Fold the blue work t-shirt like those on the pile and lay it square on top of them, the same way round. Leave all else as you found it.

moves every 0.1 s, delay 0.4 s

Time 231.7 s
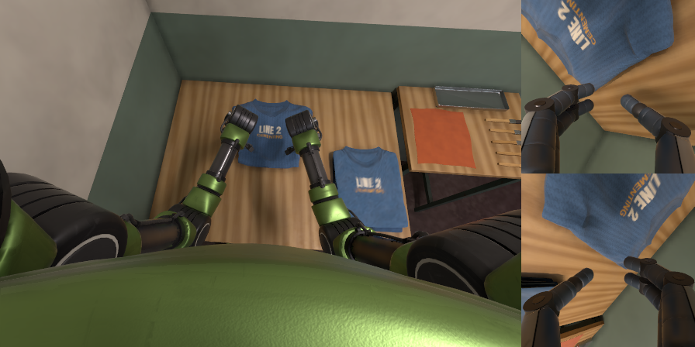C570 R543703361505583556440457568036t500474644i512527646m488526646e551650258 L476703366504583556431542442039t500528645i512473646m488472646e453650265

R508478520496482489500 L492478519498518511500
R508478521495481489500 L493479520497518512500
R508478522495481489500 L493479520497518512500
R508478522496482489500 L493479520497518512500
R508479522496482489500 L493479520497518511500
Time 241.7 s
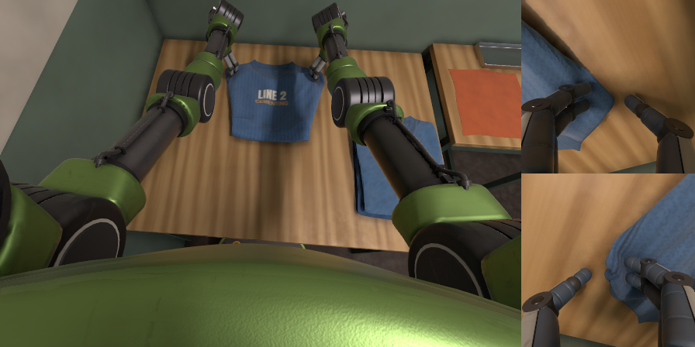C570 R559678414492600495415491448042t500470645i512529647m488530646e552601323 L466678421506600495424508565042t500529645i512471646m488471646e461604329

Rt500502500i500499500m500498500 Lt500498500i500501500m500499500
Rt500510497i500493498m500492499 Lt500495499i500505499m500504500
R499502496500500500500t500517493i500487496m500485497 L501502496t500488496i500510497m500509498
Rt500518492i500486495m500484496 Lt500484494i500513496m500513497
Rt500511496i500490497 Lt500489496i500510497m500510497
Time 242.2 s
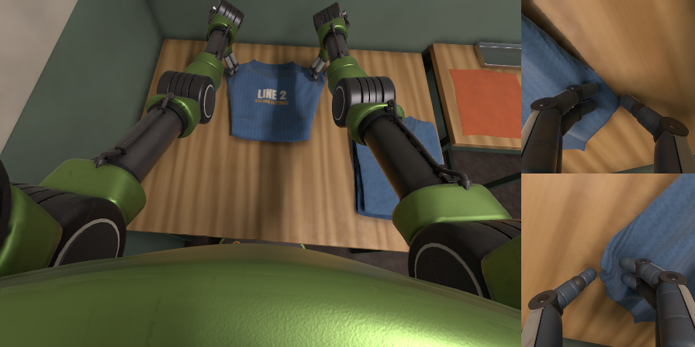C570 R557678413488599493415486449027t500478645i512521646m488524646e553600324 L467678420508599493424511564026t500522645i512480646m488480646e461605328

Rt500502500i500497500m500494499 Lt500500501i500502500m500502500
Rt500498503i500500502m500498501 Lt500506503i500497502m500498502
R500501496t500502500i500497500m500495499 L500500497499500500500t500501502i500500501m500501501
R498501495499500500500t500511495i500490496m500487496 L501500496499500499500t500491496i500508498m500508498
R497502494499500501500t500516491i500486494m500484494 L503500495t500481490i500515494m500515494
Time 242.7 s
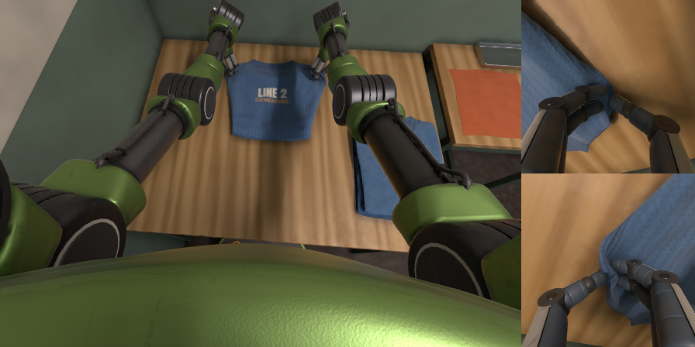C570 R557678413487599493415485449002t500493640i512510643m488513643e553600324 L468679419509599493424511564000t500508640i512492643m488490643e461605328

R496501494499500502500t500515492 L504500494499500498500t500482491i500514494m500514494
R496501494499500502500m500486495 L504499494i500512495m500513495
Rt500515492i500487495 L502499496499500499500
Lt500487494i500512495
Lm500513494
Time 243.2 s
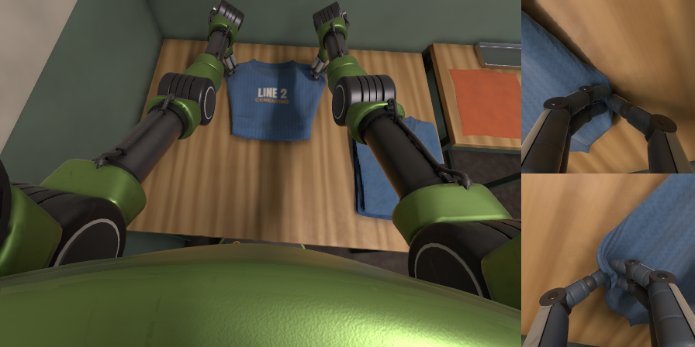C570 R556678412486599492415484449000t500493641i512508643m488510643e552602323 L469679418510599492424513564000t500504639i512496643m488494643e461606327

Rt500516492m500486494 Lt500486493i500512494
Ri500487494 Li500513494m500513494
Lt500486492
Lm500513494
Lt500485492i500513493
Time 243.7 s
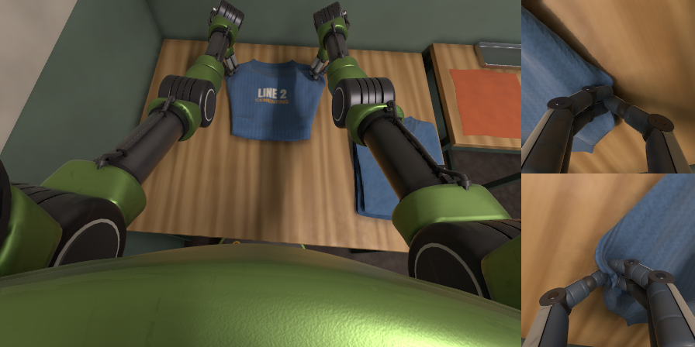C570 R555678412485598491416482449000t500493641i512508644m488509644e552602323 L469679418511599491425514564000t500504641i512497644m488496644e461606327

hold
Lm500514494
Lm500514493
hold
R499500496500499499500 L500499497
R499497495501498498500 L500496496501501501500
R498493493501497498500 L501492495501503502500
R497489492502497497500 L501488494502504503500
R497486492503496496500 L501485493503504503500i500514493
R497484492503496495500 L501484491503504503500t500486492
R497483492503496495500m500485494 L501483492503504503500
R497482493503496495500 L502482493503504503500t500486492
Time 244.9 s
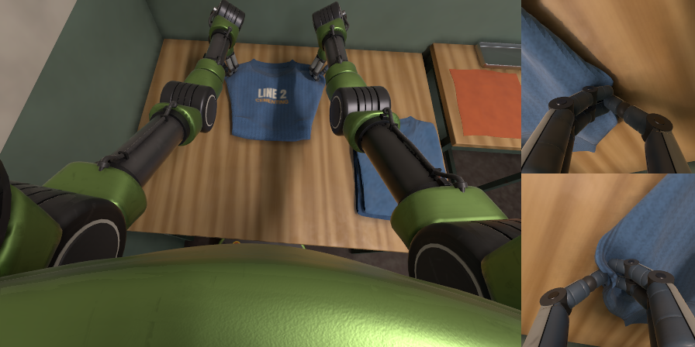C570 R555676410487599492417485447000t500493641i512508644m488509644e552608319 L470676416509599492426512566000t500502640i512498644m488497644e461610324

R497483493503495496500t500517491i500486494 L502483494503504503500m500513494
R496484494503495496500 L503484494503504503500
R497485494503496496500 L502486494503504503500
R498487494502497496500 L502487494503504503500m500513493
R499489495502498497500 L501490495
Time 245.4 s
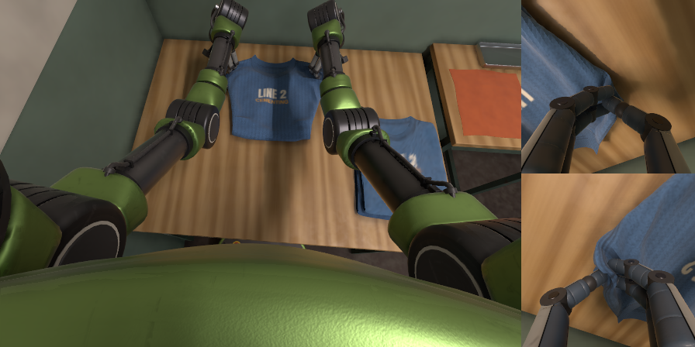C570 R554669408495600497420494441000t500493642i512508644m488509644e550616313 L470669414504600497430505571000t500501640i512499644m488498643e462617318

hold
L500497498
hold
hold
hold
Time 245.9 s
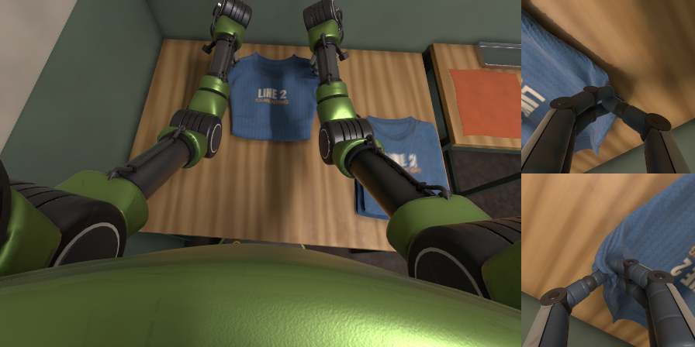C570 R553664406500600500422500437000t500493642i512508644m488509644e548620309 L471664412500600500434500575000t500501640i512499644m488498644e462621315

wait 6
R500495497501498500500 L500495497501502501500
R499490495501497500500 L500491495502503501500
R499486493502496500500 L501487493502504500500
R498484491502495500500 L501484491502505500500
R497483488503494500500 L501481490503506500500
R497480487503494499500 L500480488503506500500
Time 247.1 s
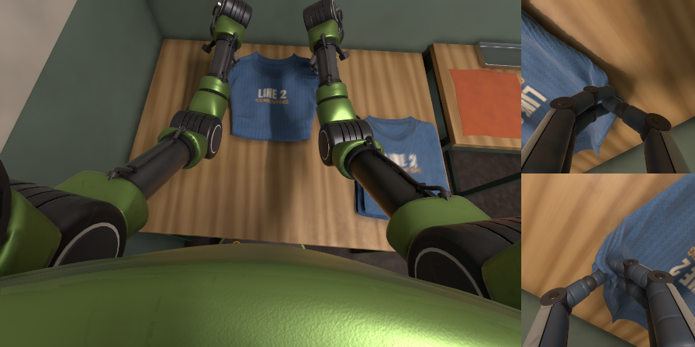C570 R553662406500600501423501436000t500493642i512508644m488509644e548621308 L471663411499600501435499576000t500501640i512499644m488498644e462622314

R497479484503494499500 L499479486503506500500t500486492
R497478483503494499500 L498479484503506500500
R497479482503493499500 L499479482503507500500i500514493
R498479481503493499500 L499479480503507500500
R498479480503493499500 L500479478503507500500
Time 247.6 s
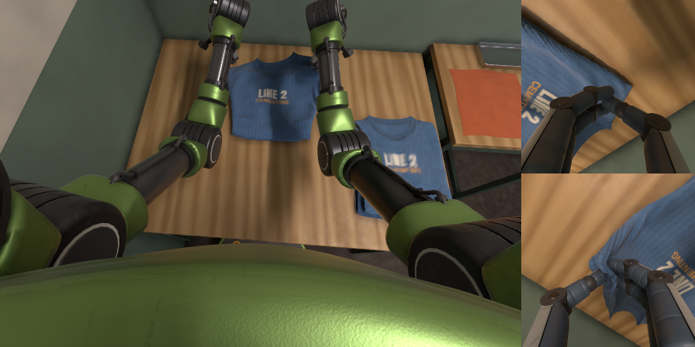C570 R552654401501600505429504429000t500493642i512508644m488509644e548626303 L471655407500600506442495581000t500501640i512499644m488498644e461626310

R498479479503494499500 L500480477503506501500m500513493
R498481478502494500500 L500481478503506501500
R498483479502495500500 L499483479502505500500
R498485481502495500500 L499485481502505500500
R498487484502496499500 L499487485502504500500
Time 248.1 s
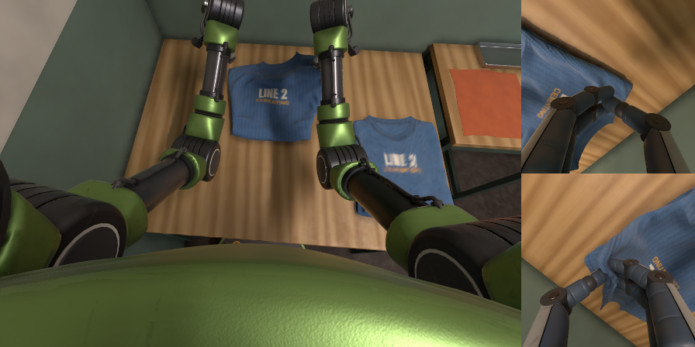C570 R551645393501599511437509423000t500493642i512508644m488509644e548632297 L471645399500599511451491586000t500501640i512499644m488498644e460632303

R498492489 L500491490
hold
hold
hold
hold
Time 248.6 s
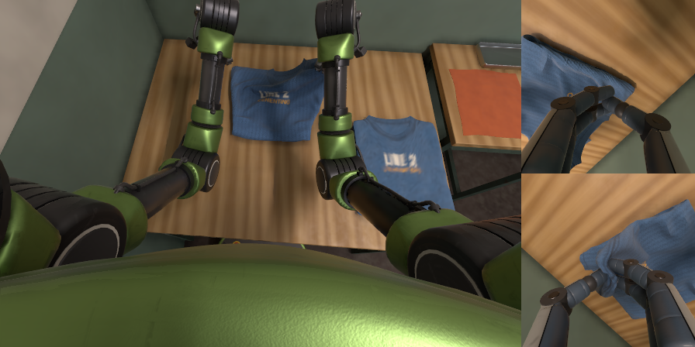C570 R550639385501599514443512419000t500493642i512508644m488509644e548635293 L471639392501599514457487589000t500501640i512499644m488498644e459635299

hold
hold
hold
hold
hold
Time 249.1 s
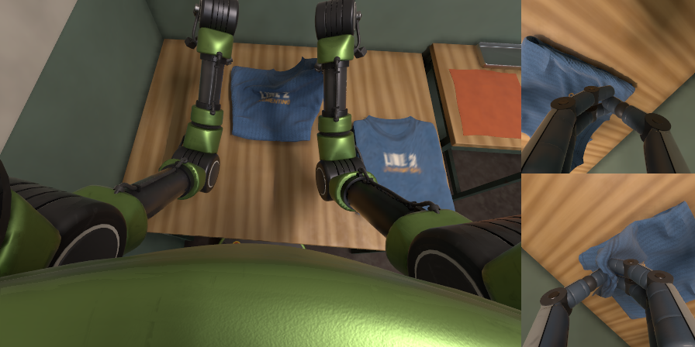C570 R550639385501599514443512419000t500493642i512508644m488509644e548635293 L471639391501599514457487589000t500501640i512499644m488498644e459635299

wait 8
L499502503499498499500
L499505508499496497500t500492496i500507496m500507496
L498508513499495496500t500510502i500489501m500490501
L497510515499494495500t500525505i500473503m500476503
L496510517498493494500t500530505i500476503m500471503
L496511518498492493500t500524503i500477502m500477502
L497512519498491493500
L498513519498491493500
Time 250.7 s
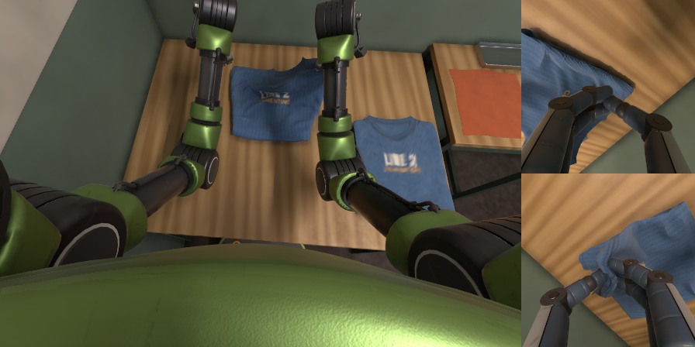C570 R550639385501599514443512419000t500493642i512508644m488509644e548635293 L470642395504599513451491587003t500510642i512490645m488490645e459634302

L498514519498490493500t500502500
L498515519498490492500
L498516517498490492500
L498515516498490492500
L499516513498490492500
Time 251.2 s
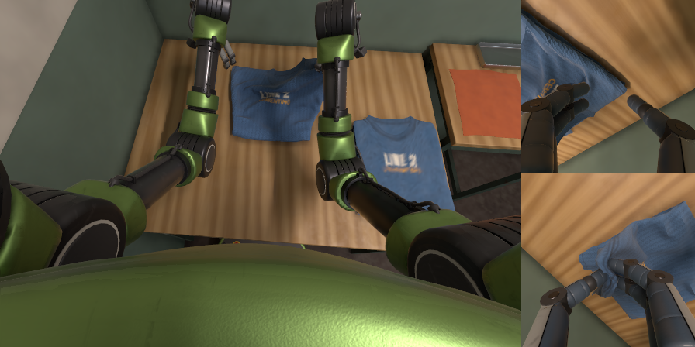C570 R550639385501599514443512419000t500493642i512508644m488509644e548635292 L469648405514599510439500579049t500534645i512468647m488467647e457629308

L500516510498491492500
L500517508499492493500
L500516508499492494500
L502516508499493494500
L503516508498493495500
